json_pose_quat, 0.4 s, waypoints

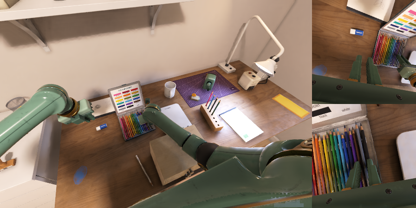R 533 -138 27, 45 2 -89, 3 -100 0, 16. L 520 128 209, 25 -18 -95, 3 -98 20, 12. Base. Head -22 50. Camera 116 -29 688, 59 -24 -77, -38 -93 0
{"right": {"position": [0.533, -0.138, 0.027], "rotation": [0.005, -0.972, -0.015, -0.233], "gripper": 0.016}, "left": {"position": [0.520, 0.128, 0.209], "rotation": [0.096, 0.988, 0.028, 0.122], "gripper": 0.012}, "base": [0.000, 0.000, 0.000], "head": [-0.387, 0.873]}

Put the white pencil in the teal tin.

{"right": {"position": [0.532, -0.137, 0.034], "rotation": [0.007, -0.972, -0.024, -0.233], "gripper": 0.021}}
